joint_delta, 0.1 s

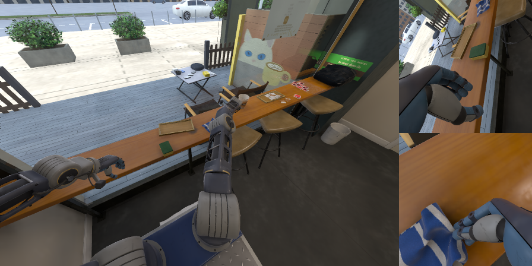R joints 33 83 -47 33 68 71 21, 755 -552 23, 16 68 -71, 28 -73 -63, 0, tips 13 35 106, 18 43 106, 3 41 106, -11 38 102. L joints 89 53 100 140 115 -32 -169, 540 132 197, 0 0 -100, -75 67 0, 28, tips 12 -19 104, 18 -60 105, 3 -59 105, -10 -60 102. Torso joints 621. Head -28 46. Camera 133 -39 714, 61 -33 -72, -48 -88 0

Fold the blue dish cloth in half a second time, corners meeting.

R453482454569511466483500t501513496i499492497m500498498r500502501 L501500503499503498498501t500500500m500499500 T499
